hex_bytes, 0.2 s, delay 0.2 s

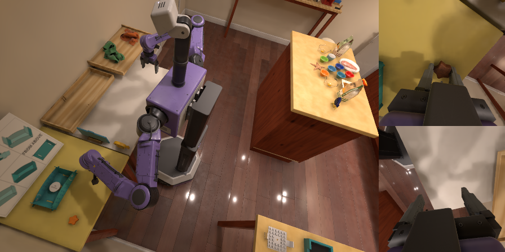R -166 892 957, 0 100 0, -92 0 39, 94. L -358 1039 256, 0 100 0, 100 0 0, 40. Base. Camera 1865, 11 86 49, 99 -13 0

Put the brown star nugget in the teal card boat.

8008008008008008000007B769A6EC7F47EC859A50800800800
